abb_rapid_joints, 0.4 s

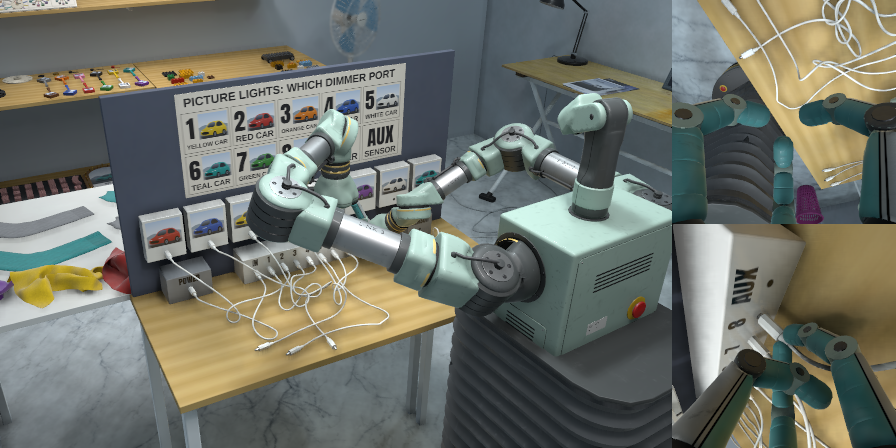R joints 97 3 -118 88 -145 64 97, 622 75 36, 62 17 -77, -78 20 -59, 15, tips 0 28 101, 9 3 147, -8 3 147. L joints 124 55 -105 113 -107 116 18, 420 286 228, 0 0 -100, 100 0 0, 28, tips 0 23 133, 19 -11 133, -18 -11 132. Torso joints 285. Base. Camera -650 927 924, 76 -46 -47, -51 -86 0
T_ROB_R: MoveAbsJ [97.1,2.9,-117.7,88.3,-145.0,64.4,97.3], vmax, fine, tool0;
T_ROB_R: g_MoveTo 14.9;
T_ROB_R: Set_thumb [0.0,28.5,100.6];
T_ROB_R: Set_index [8.7,2.8,146.9];
T_ROB_R: Set_middle [-8.2,2.9,147.0];
T_ROB_L: MoveAbsJ [123.7,54.6,-105.2,112.7,-106.6,116.2,17.7], vmax, fine, tool0;
T_ROB_L: g_MoveTo 27.7;
T_ROB_L: Set_thumb [0.0,22.5,133.0];
T_ROB_L: Set_index [18.7,-10.8,132.6];
T_ROB_L: Set_middle [-18.4,-11.2,132.3];
Set_torso [284.5];
Set_base [0.0,0.0,0.0];

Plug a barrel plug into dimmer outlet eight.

T_ROB_R: MoveAbsJ [96.7,2.8,-117.5,86.8,-144.5,63.7,96.4], vmax, fine, tool0;
T_ROB_R: g_MoveTo 3.7;
T_ROB_R: Set_thumb [0.0,27.4,101.0];
T_ROB_R: Set_index [1.0,6.8,144.5];
T_ROB_R: Set_middle [-1.5,5.8,144.6];
T_ROB_L: MoveAbsJ [123.7,54.5,-105.2,112.7,-106.6,116.2,17.7], vmax, fine, tool0;
T_ROB_L: g_MoveTo 28.5;
T_ROB_L: Set_index [18.9,-10.9,132.7];
T_ROB_L: Set_middle [-18.7,-11.3,132.4];
Set_base [0.1,0.0,0.0];
